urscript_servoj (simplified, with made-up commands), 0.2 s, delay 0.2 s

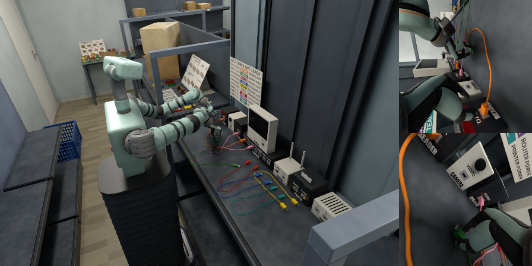R joints 90 -9 -95 41 93 -101 121, 509 96 14, -8 -23 -97, 94 -34 0, 5, tips 13 26 104, 13 50 106, 6 38 52. L joints 35 39 -7 84 97 -81 -68, 584 271 89, 66 0 -75, 0 100 0, 14, tips 14 -20 104, 13 -58 106, 6 -36 62. Torso joints 386. Base. Camera -10 -1087 882, 27 80 -53, 93 -36 -7
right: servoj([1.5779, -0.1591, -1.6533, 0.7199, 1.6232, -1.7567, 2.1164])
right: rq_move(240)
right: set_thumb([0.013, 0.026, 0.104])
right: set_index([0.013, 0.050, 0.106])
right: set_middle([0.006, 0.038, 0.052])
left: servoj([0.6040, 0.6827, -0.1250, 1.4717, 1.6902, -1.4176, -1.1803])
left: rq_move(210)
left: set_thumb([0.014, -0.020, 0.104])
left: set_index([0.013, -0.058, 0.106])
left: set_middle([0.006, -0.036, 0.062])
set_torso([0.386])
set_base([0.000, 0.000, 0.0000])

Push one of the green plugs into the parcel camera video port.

right: servoj([1.5767, -0.1560, -1.6551, 0.7265, 1.6209, -1.7540, 2.1197])
right: rq_move(255)
right: set_thumb([0.014, 0.037, 0.101])
right: set_index([0.015, 0.039, 0.102])
left: servoj([0.6034, 0.6832, -0.1245, 1.4728, 1.6908, -1.4178, -1.1800])
left: rq_move(209)
left: set_thumb([0.014, -0.021, 0.104])
left: set_index([0.013, -0.058, 0.105])
left: set_middle([0.005, -0.036, 0.062])
